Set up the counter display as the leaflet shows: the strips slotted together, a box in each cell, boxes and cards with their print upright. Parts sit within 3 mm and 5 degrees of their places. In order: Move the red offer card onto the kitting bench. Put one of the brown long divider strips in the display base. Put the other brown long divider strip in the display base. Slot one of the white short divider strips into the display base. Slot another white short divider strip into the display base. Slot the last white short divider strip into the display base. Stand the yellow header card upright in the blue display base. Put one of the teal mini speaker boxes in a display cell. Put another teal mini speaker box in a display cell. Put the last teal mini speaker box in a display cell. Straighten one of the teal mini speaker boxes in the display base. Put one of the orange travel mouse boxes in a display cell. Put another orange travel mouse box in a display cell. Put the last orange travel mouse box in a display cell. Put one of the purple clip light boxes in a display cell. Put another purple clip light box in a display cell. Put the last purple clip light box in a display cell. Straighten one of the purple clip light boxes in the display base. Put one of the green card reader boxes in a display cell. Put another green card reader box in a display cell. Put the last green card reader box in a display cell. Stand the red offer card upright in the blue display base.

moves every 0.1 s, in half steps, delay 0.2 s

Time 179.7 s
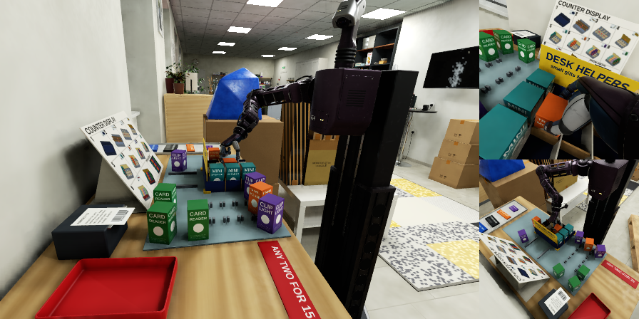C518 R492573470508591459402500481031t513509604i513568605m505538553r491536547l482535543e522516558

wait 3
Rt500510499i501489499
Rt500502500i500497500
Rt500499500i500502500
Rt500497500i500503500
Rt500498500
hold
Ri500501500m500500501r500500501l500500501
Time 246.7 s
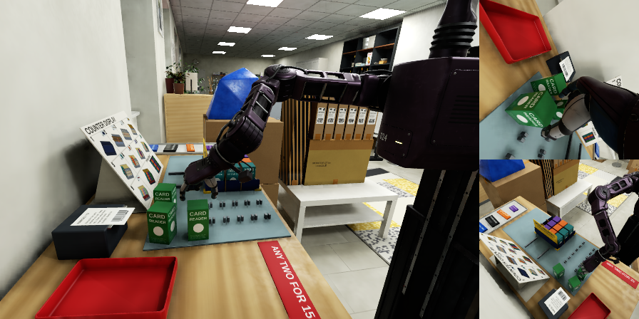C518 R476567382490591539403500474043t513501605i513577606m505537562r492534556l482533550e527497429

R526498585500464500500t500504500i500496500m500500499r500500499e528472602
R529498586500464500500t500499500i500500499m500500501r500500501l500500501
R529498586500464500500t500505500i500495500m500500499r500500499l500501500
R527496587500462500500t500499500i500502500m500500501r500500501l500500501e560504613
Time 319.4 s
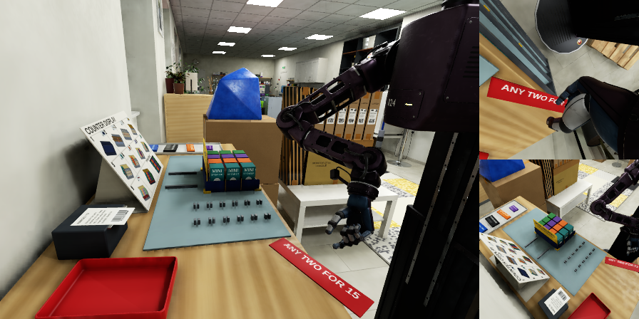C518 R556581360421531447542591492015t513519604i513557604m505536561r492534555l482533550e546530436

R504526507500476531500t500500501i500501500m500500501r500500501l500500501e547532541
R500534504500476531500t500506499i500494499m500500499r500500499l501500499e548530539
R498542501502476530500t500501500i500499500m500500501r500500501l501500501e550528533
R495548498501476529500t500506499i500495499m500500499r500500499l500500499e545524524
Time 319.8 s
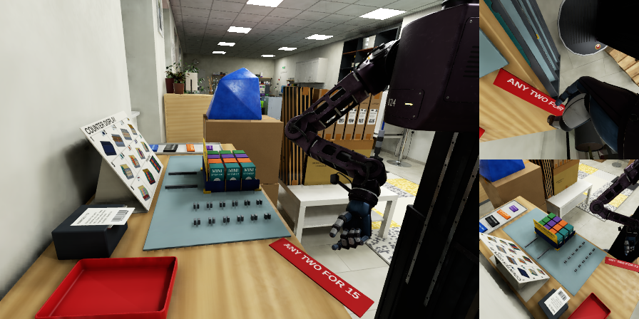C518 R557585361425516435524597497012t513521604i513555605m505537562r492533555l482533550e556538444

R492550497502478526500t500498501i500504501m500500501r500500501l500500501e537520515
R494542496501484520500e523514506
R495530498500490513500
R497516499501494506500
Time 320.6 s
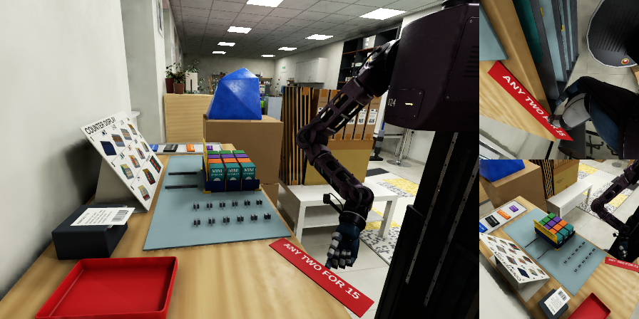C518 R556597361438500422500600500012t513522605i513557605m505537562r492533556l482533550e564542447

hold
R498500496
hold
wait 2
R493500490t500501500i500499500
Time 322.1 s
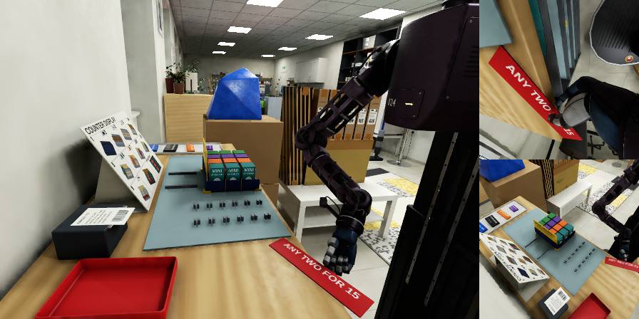C518 R551597355438500422500600500009t513524605i513555605m505536562r492533556l482533550e561543442

hold
Rt500506500i501494500
Rt499506500i500495500
Rt499506500i500495500
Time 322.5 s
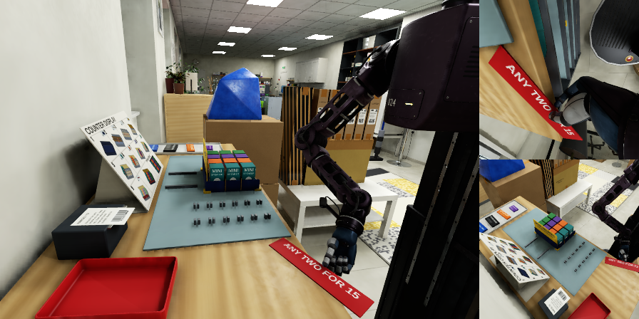C518 R551597355438500422500600500001t513530605i514550606m505536562r492533556l482533550e562543443

Rt500506500i500494500
Rt500503499
Rt501507497i501494497m500500499r500500499l500500499
Rt501511495i502490495m500500497r500500497l500500498
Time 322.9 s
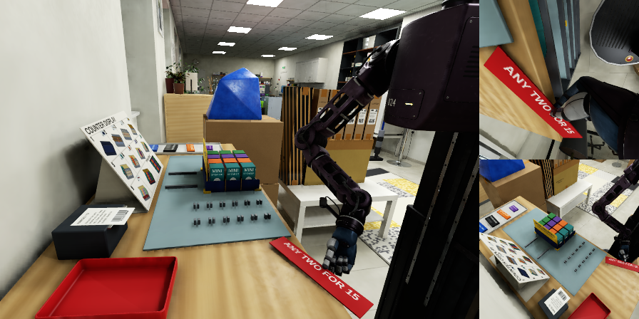C518 R551597355438500422500600500000t512534605i513546606m505536562r492533556l482533550e562543443

Rt502513495i502489495l501500498
Rm500500497r500500497l501500498
R499498498t501511496m500500497l501500498
R500490496r500500498
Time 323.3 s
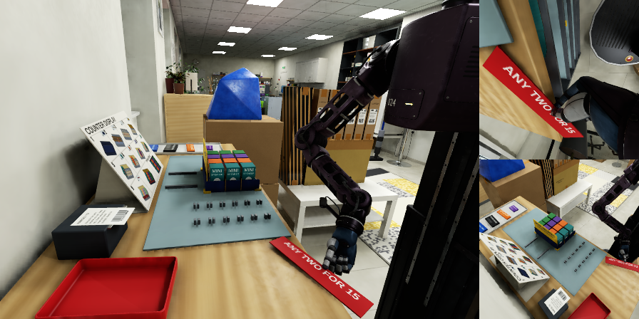C518 R551597355438500422500600500000t512535604i514546605m505537559r492533553l483533548e562543443

R502482495m500500497r500500498l500500498
R500474496
R500466496t502511496m500500498r500500498l500500498
R499464498m500500498r500501498
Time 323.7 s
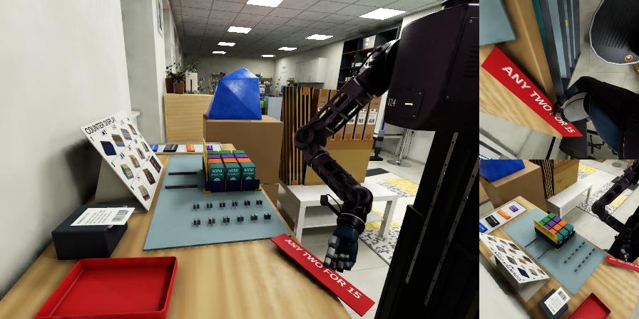C518 R551593355438500422500600500000t512535604i514546605m505537556r492533550l482533546e560542443

R500466500
R500478500
Rm500501499r500501499l500501499
hold
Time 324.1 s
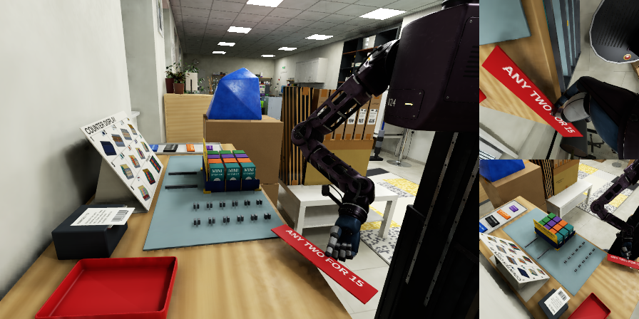C518 R551587355438500422500600500000t512535604i514546605m505537554r492534549l482533544e558540444

hold
R495486504501504493500
R489470514505510482500r499501499l500501499
R482462527508516471500
R477460536511520463500
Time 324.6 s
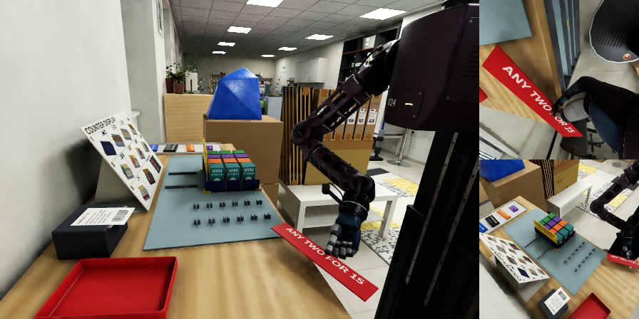C518 R551585356436503423504600501000t512535604i514546605m505538553r492535548l482534543e557538446

R476460541508524458500
R474462542507526456500
R472462543505528455500
R472462543503528456500
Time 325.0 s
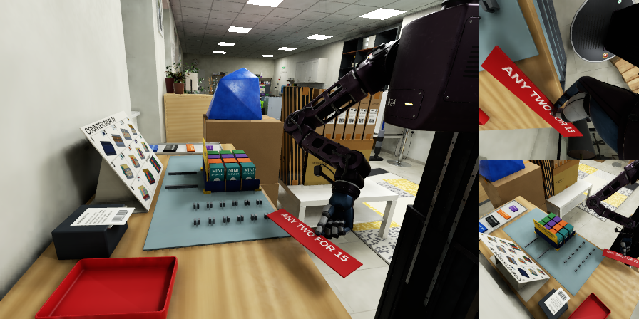C518 R545576366429529436535594505000t512535604i514546605m505538553r491536547l482535543e550528451

R471462545501530457500
R471464545498530459500
R472464547495530458500
R471464550491532460500
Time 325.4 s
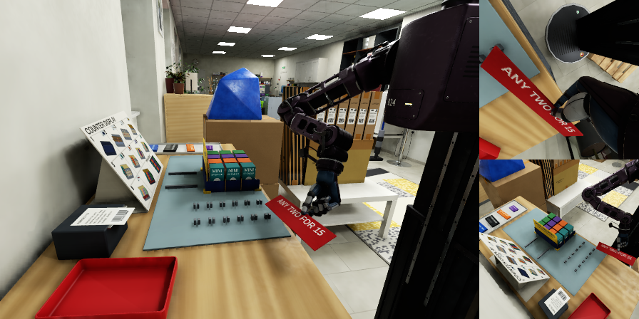C518 R540570375430550450559581497000t512535604i514546605m505538553r491536547l482535543e546516460

R471464550490534461500
R471466550489534463500
R472468552485534465500
R474468555484536468500
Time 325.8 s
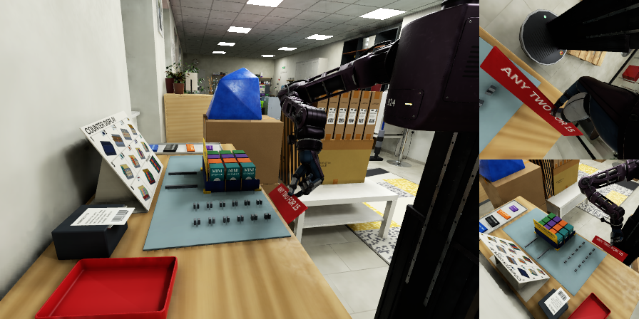C518 R534563386437567462577559476000t512535604i514546605m505538553r491536547l482535543e549505471

R475468557481538469500
R477472558480538472500
R478474560479538475500
R481476561480540477500
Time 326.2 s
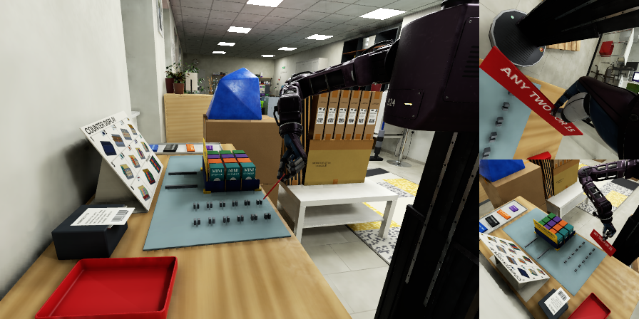C518 R528557398444577468578536449000t512535604i514546605m505538553r491536547l482535543e559498482

R482478562479542479500
R483482562480542481500
R486484563479544484500
R490484561480544487500
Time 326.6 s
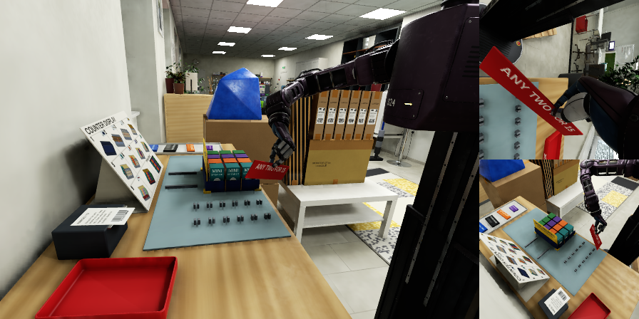C518 R524552414449581472561511421000t512535604i514546605m505538553r491536547l482535543e572495491

R491486563481546489500
R492490562481546489500
R494492561482546491500
R496494560483548493500
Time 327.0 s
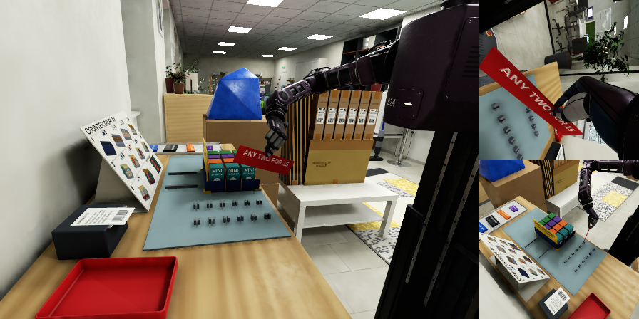C518 R522549426448582477535496407000t512535604i514546605m505538553r491536547l482535543e585492496

R497494562485548492500
R499496561486548494500
R500500558486548494500
R501502557486550494500
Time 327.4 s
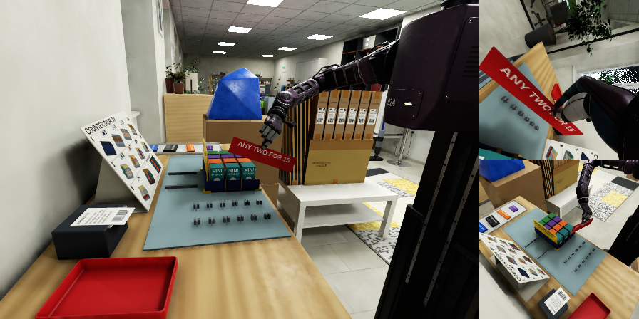C518 R521548441447583486496481402000t512535604i514546605m505538553r491536547l482535543e596488498

R501502557488550495500
R503502556488548495500
R505502555488548495500
R503504556488550495500
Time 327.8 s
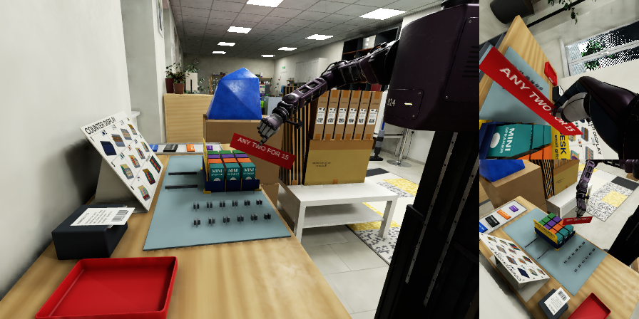C518 R521548453447585496465474410000t512535604i514546605m505538553r491536547l482535543e604483499

R505506555489550496500
R505506555489550496500
R504506554487548497500
R505508555487550495500
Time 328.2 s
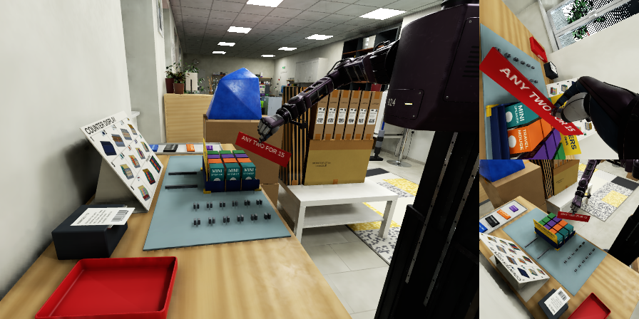C518 R522550466451587507435468431000t512535604i514546605m505538553r491536547l482535543e611483499

R505506555489550496500
R506510553489548496500
R501524547489544496500
R493542539492538497500
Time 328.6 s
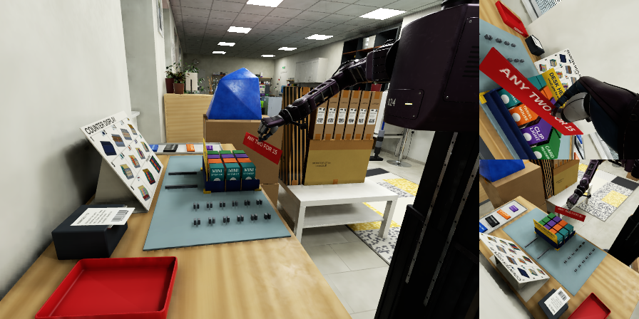C518 R523552479458589515414466462000t512535604i514546605m505538553r491536547l482535543e615483498

R486556522495526498500
R482562509497512499500
R484554499500504500500
R489542496e459514498
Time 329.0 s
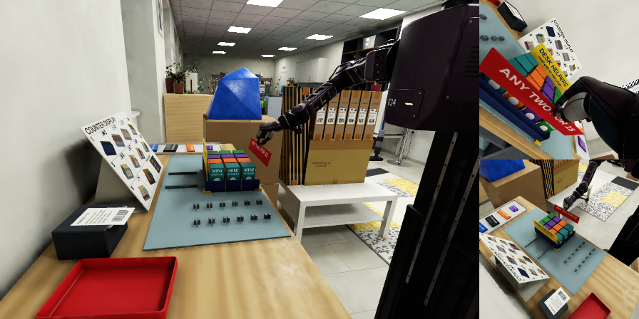C518 R521563486464591519407466486000t512535604i514546605m505538553r491536547l482535543e606486499

R496522495e480510496
R498508496e495504498
Re501500497
hold
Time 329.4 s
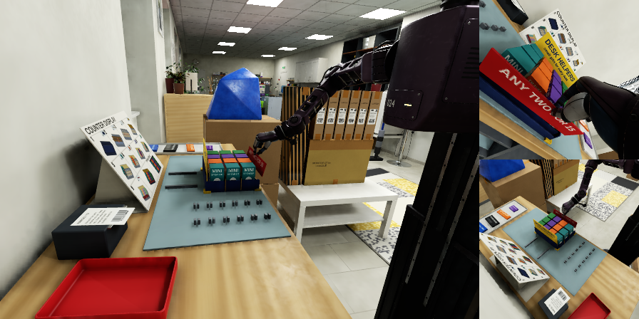C518 R520569486464591519407466487000t512535604i514546605m505538553r491536547l482535543e600488499

hold
hold
R496500497499502498500
R492502497496504497500
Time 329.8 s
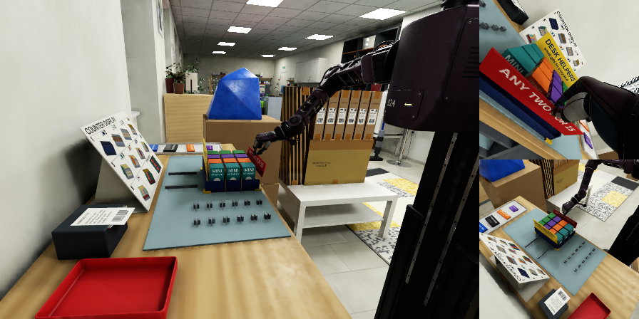C518 R520569486464591520407466487000t512535604i514546605m505538553r491536547l482535543e600488499

R489504496496504500500
R491504495497504499500
hold
hold
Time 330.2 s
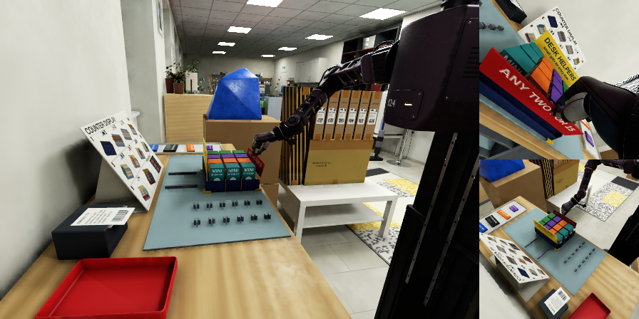C518 R518570486465592518406467490000t512535604i514546605m505538553r491536547l482535543e598489499

R499498498
hold
hold
R498504496
R498508496
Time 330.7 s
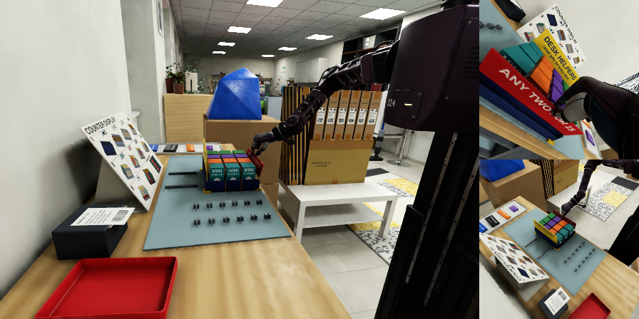C518 R518570485466592518406467490000t512535604i514546605m505538553r491536547l482535543e598489499

R498510496499502498500
R498510496
R498510496
R498510496
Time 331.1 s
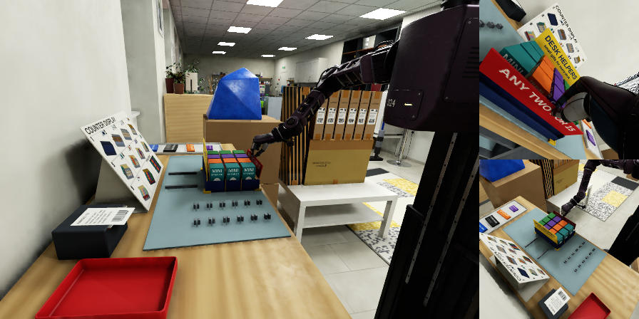C518 R517572485466592518406467491000t512535604i514546605m505538553r491536547l482535543e596490498

R498512496
R496510497
R495508498
R495510498
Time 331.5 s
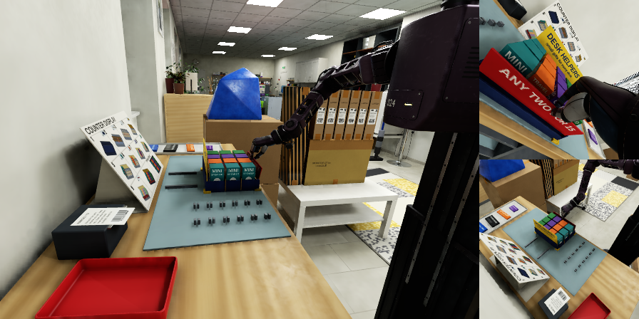C518 R517574485466592518406468491000t512535604i514546605m505538553r491536547l482535543e594491498

R496510497
R498510496
R501510497e499510498
R501508497
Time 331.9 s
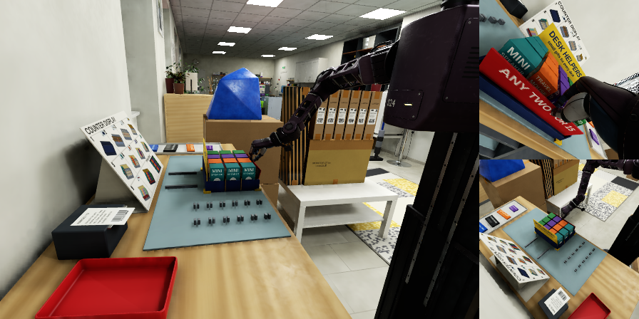C518 R516576485466592518406468491000t512535604i514546605m505538553r491536547l482535543e592492497

Rt503510496l500501500
R499500498
hold
hold
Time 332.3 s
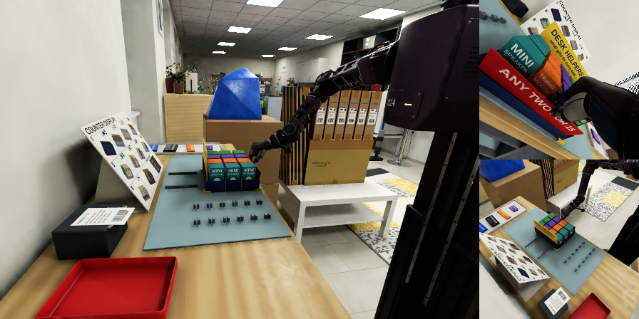C518 R516578485466592518406468491000t513535604i514545605m505538553r491536547l481535543e592493497

Rt501506498i501493498
R504500498t500501500i500499500
Rt500498500i500502500
R504498498t500497500i499503500
R506486499i500502499
R509476500t500498500
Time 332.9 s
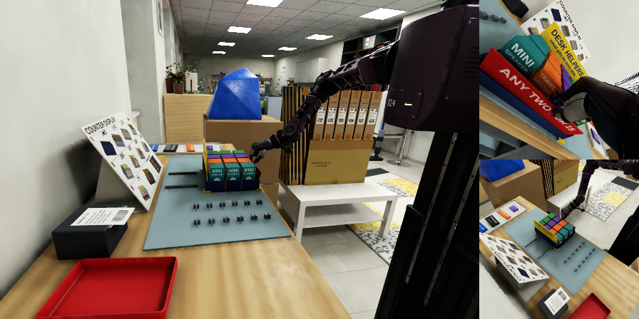C518 R517578485466592518406468491000t512533604i513548606m505538553r491536547l481535543e592493497

R521478503
R533490504t500498500m500500502r500500501l500500501
R530510503m500498503r500500503l500499502
R518526500m500497504r500499503l501498505
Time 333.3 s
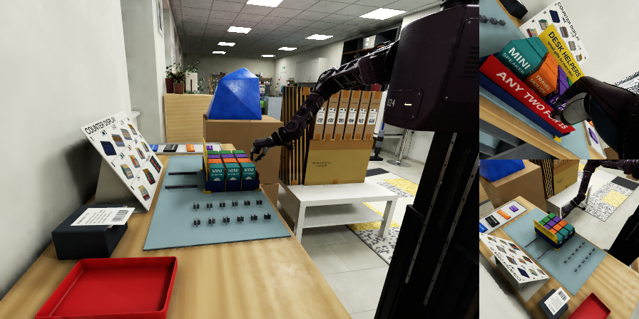C518 R521575486466592518406467491000t512531604i513549605m506538553r491536547l481535543e597490498

R502528499m500499505r500498505l500499503
R491522495r500500503l501498503
R484514495r500501503l501499503
R484508495m500500502r500500502
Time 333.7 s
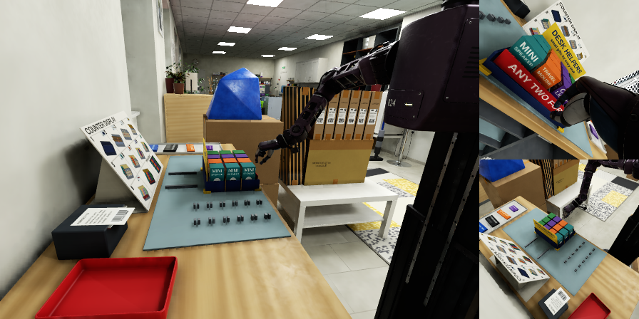C518 R523579486466592518406467491000t512530604i513549605m506536558r491534552l481534547e595493498

R485502496
R487500495m500500502l500500501
R489498496r500500501
R491498495
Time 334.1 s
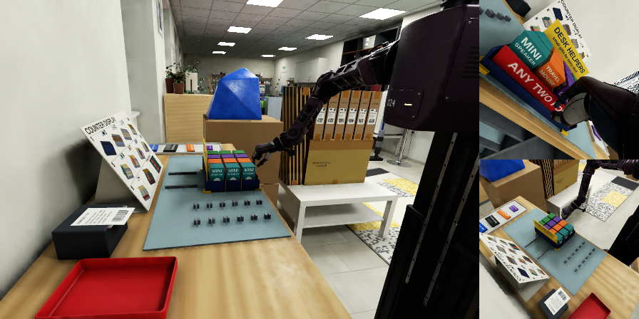C518 R519581486466592518406468491000t512530604i513549605m506536561r491534554l482533550e592494497

Rm500501501r500499501
hold
hold
R517490503t500496500i499504500
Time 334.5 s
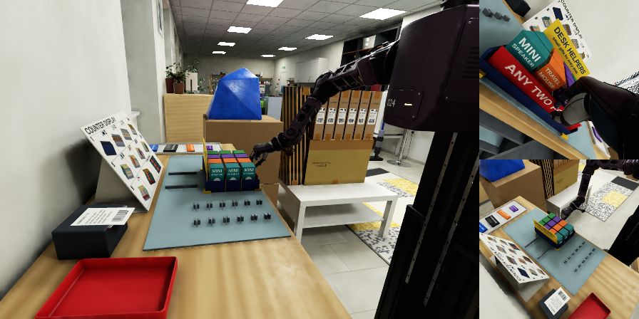C518 R518581485467592518406468491001t512530604i513549605m506537562r491534555l482533550e592494497

R535480512t500493500i499507500
R545464529t500490500i499509500
R548448543t501494500i500506500
R551436553t501488500i500511500
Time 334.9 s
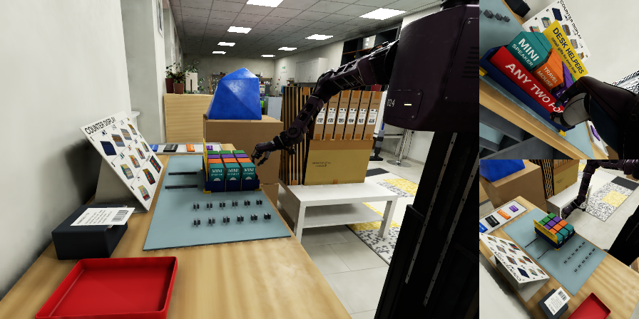C518 R523578487466592518406468491008t512525604i513554605m506537563r491533555l482533550e598490498

R549430558t500494500i500505500
R546432558t500487500i500513500
R541438551t500496500i500504500
R532452538t500490500i500510500
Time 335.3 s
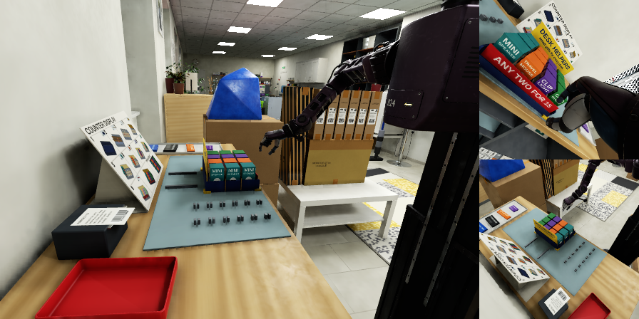C518 R534563501466592518406468491026t513513604i513566605m506537563r491533555l482533550e616480498

R520468523
R507484510
hold
hold
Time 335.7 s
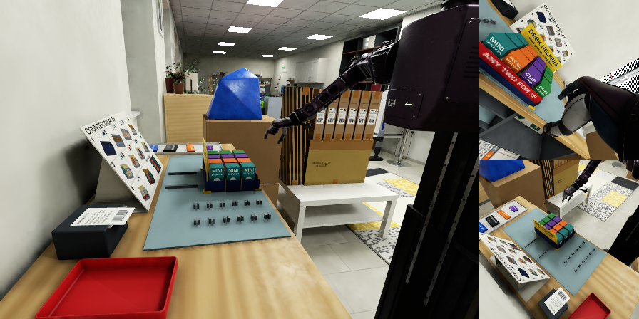C518 R540556507466592518406468491039t512504605i513575605m506537563r491533555l482533550e625478496

R498500496
hold
hold
hold
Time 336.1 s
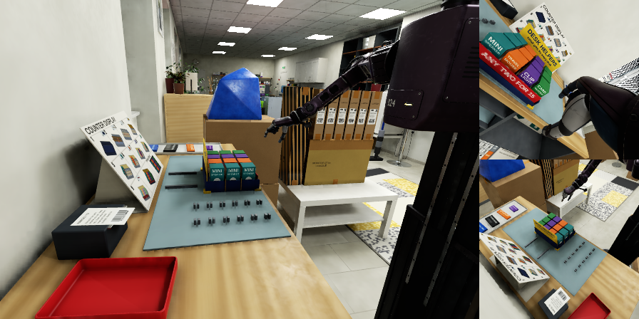C518 R539556508466592518406467491041t513503604i513575605m506537563r491533555l482533550e625478496

hold
R497498495
R496498493
hold
hold
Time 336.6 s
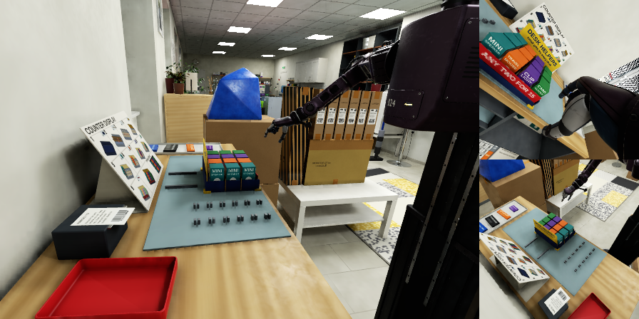C518 R539556507466592518406468491041t513503604i513575605m506537563r491533555l482533550e625478496

hold
R488506508495502498500
R479512517487504497500
R476516523483508497500e476524505
R474518524483508497500
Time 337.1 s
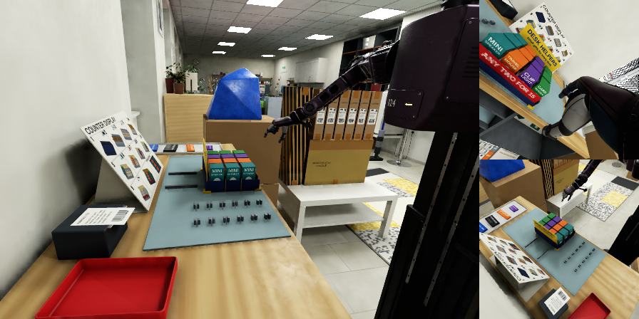C518 R537557509468593515405468494041t513503604i513575605m506537563r491533555l482533550e624481497

R473520522481508498500
R465526519476510496500
R458530523471512496500
R455536518468514494500
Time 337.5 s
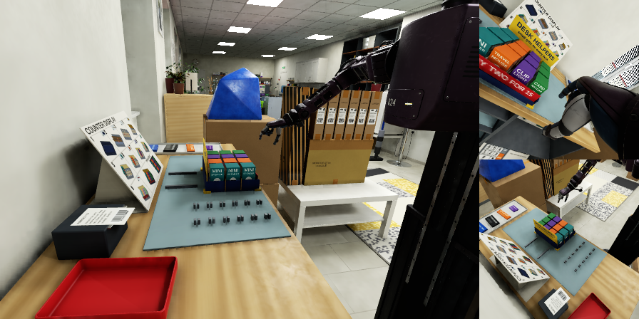C518 R533561514470595505405469503041t513503604i513575605m506537563r491533555l482533550e612481499

R455536513466516494500
R453534505466516494500
R454534496468516494500
R454536487468516494500
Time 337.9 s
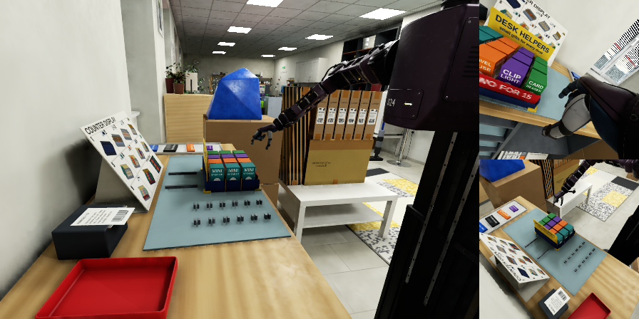C518 R522570517473595482405477521041t513503604i513575605m506537563r491533555l482533550e600489499

R454536483469516495500
R455534476471514494500
R459530471473512495500
R469524473479510497500
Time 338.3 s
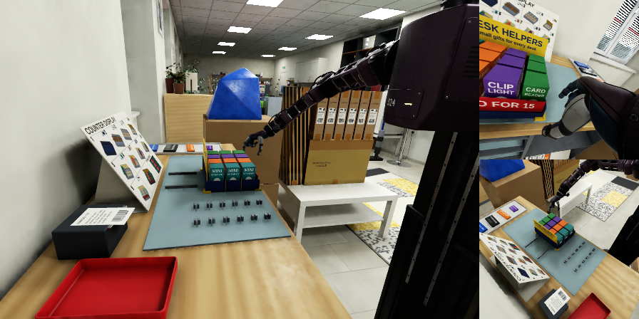C518 R514577514475591466407487533041t513503604i513575605m506537563r491533555l482533550e588498495

R480516478486508498500
R489508487493504499500
hold
R500498496
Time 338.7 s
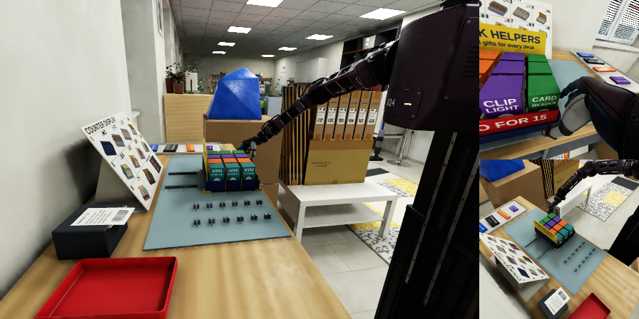C518 R508581509474585455409494541041t513503604i513575605m506537563r491533555l482533550e582503493

hold
hold
hold
hold
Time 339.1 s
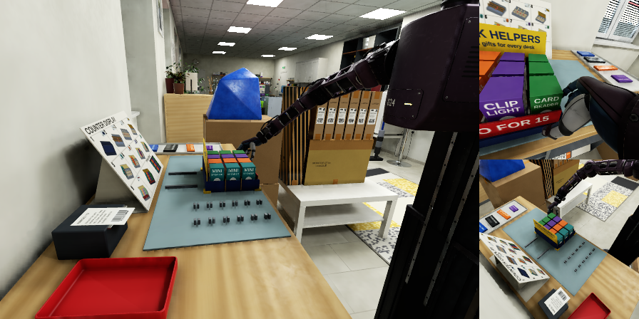C518 R507581509474585454409494541041t513503604i513575605m506537563r491533555l482533550e582503493

R502498499
R504498500
hold
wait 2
R500500496
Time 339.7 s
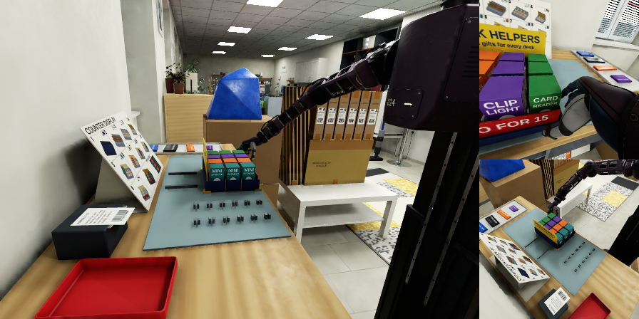C518 R508581509474585455409494541041t513503604i513575605m506537563r491533555l482533550e582503493

R501500493
R501500488
R503498487
R504498489
hold
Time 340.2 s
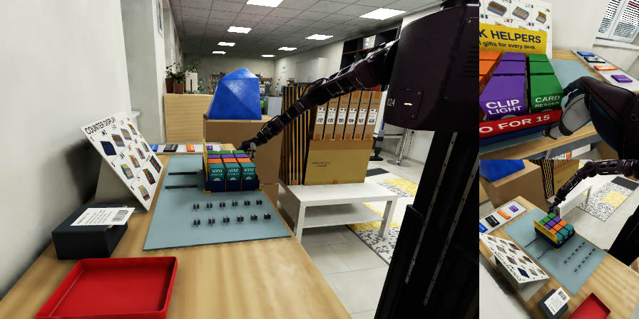C518 R508581507474585454409494541041t513503604i513575605m506537563r491533555l482533550e583502493

hold
hold
R500500496
hold
hold
